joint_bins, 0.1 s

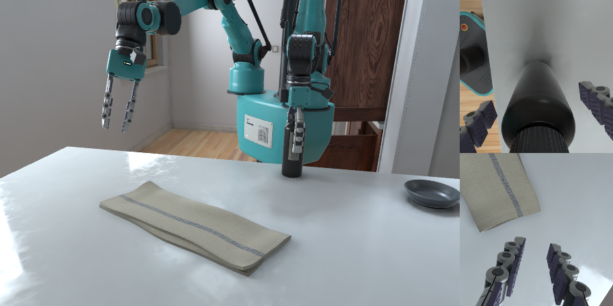R joints -30 56 106 1 68 134, 723 234 1172, 32 20 -93, 93 -27 26, 30. L joints 39 14 156 0 90 107, 282 379 1088, 0 0 -100, 56 83 0, 100. Torso joints 355. Camera 956 1047 1374, -54 -78 -32, -83 56 2

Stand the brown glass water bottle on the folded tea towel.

128 128 128 128 128 128 67 128 128 128 128 128 128 132 128
